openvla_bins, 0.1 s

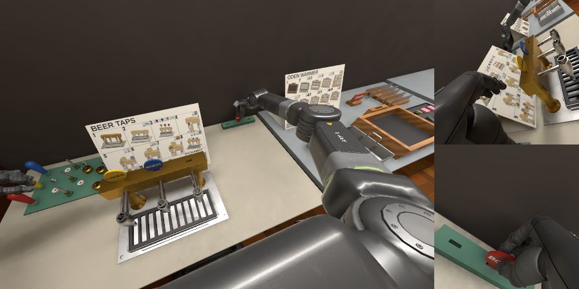R 136 -174 876, -3 60 80, -34 -76 55, 0, tips 14 37 124, 23 52 126, 5 52 125, -10 43 56, -22 42 51. L -494 141 336, 25 43 86, -72 68 -13, 96, tips 15 12 123, 21 -106 124, 4 -106 125, -13 -107 122, -28 -104 102. Base. Head -20 49. Camera 625, 1 -64 -77

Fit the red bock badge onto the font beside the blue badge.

128 127 127 128 128 128 0 128 128 128 128 128 128 128 128 128 128 128 128 128 128 128 128 128 128 128 128 128 255 128 128 128 128 128 128 128 128 128 128 128 128 128 128 128 128 128 128 128 128
